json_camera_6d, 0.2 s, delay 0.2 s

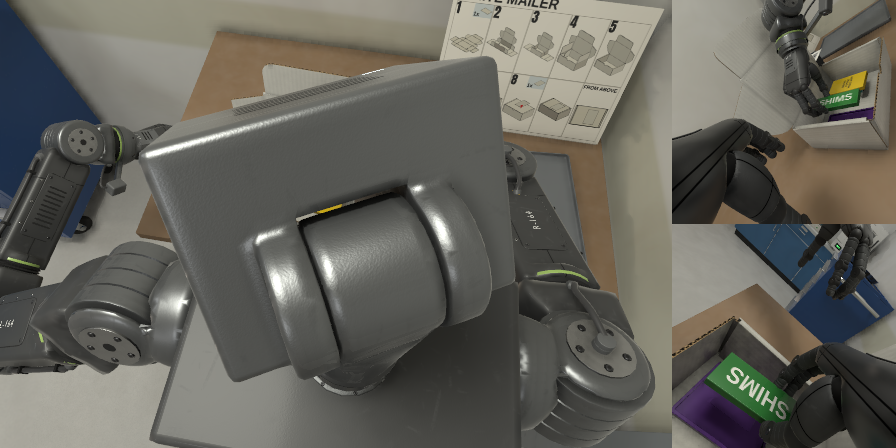R -111 -106 891, 0 43 90, -98 -18 8, 31, tips 13 18 104, 20 61 106, 6 61 105, -8 35 47, -18 35 43. L -299 -117 819, 13 32 94, -80 59 -9, 81, tips 13 7 104, 17 -86 105, 4 -87 105, -11 -86 103, -23 -86 87. Base. Camera 1652, 1 -42 -91
{"right": {"position": [-0.111, -0.106, 0.891], "rotation": [-0.201, 0.884, -0.421, -0.980, -0.183, 0.083], "gripper": 0.031, "thumb": [0.013, 0.018, 0.104], "index": [0.020, 0.061, 0.106], "middle": [0.006, 0.061, 0.105], "ring": [-0.008, 0.035, 0.047], "little": [-0.018, 0.035, 0.043]}, "left": {"position": [-0.299, -0.117, 0.819], "rotation": [0.587, 0.739, -0.330, -0.800, 0.594, -0.091], "gripper": 0.081, "thumb": [0.013, 0.007, 0.104], "index": [0.017, -0.086, 0.105], "middle": [0.004, -0.087, 0.105], "ring": [-0.011, -0.086, 0.103], "little": [-0.023, -0.086, 0.087]}, "base": [0.000, 0.000, 0.000]}

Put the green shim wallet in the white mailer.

{"right": {"position": [-0.113, -0.086, 0.934], "rotation": [-0.208, 0.887, -0.413, -0.978, -0.192, 0.081], "gripper": 0.016, "thumb": [0.015, 0.038, 0.098], "index": [0.019, 0.050, 0.103], "middle": [0.005, 0.052, 0.102], "ring": [-0.009, 0.035, 0.047], "little": [-0.018, 0.034, 0.043]}, "left": {"position": [-0.298, -0.117, 0.819], "rotation": [0.586, 0.740, -0.329, -0.800, 0.593, -0.091], "gripper": 0.080, "thumb": [0.012, 0.007, 0.104], "index": [0.017, -0.086, 0.105], "middle": [0.004, -0.087, 0.105], "ring": [-0.011, -0.086, 0.102], "little": [-0.023, -0.086, 0.087]}, "base": [0.000, 0.000, 0.000]}
